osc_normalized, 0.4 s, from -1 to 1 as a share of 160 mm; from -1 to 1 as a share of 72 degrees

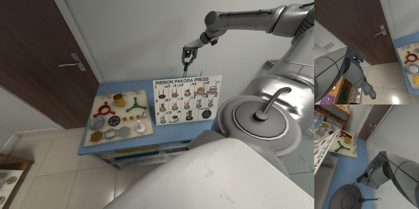R 538 -578 283, 1 1 -100, 79 61 1, 5, tips 16 36 134, 18 65 136, 7 49 68, -11 46 60. L 583 313 465, 0 0 -100, -100 0 0, 104, tips 9 10 133, 25 -112 135, 7 -113 135, -11 -113 131. Base. Head -35 50. Camera 118 -45 642, 52 -36 -77, -57 -82 0

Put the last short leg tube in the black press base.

[0.003, 0.001, -0.045, 0.001, -0.006, 0.000, 1.00, 0.000, 0.000, 0.000, 0.000, 0.000, 0.000, 0.000, 0.000, 0.000, 0.000, 0.000, 0.000, 0.000, 0.000, 0.000, 0.000, 0.000, 0.000, -1.00, 0.000, 0.000, 0.000, 0.000, 0.000, 0.000, 0.000, 0.000, 0.000, 0.000, 0.000, 0.000, 0.000, 0.000, 0.000, 0.000, 0.000]
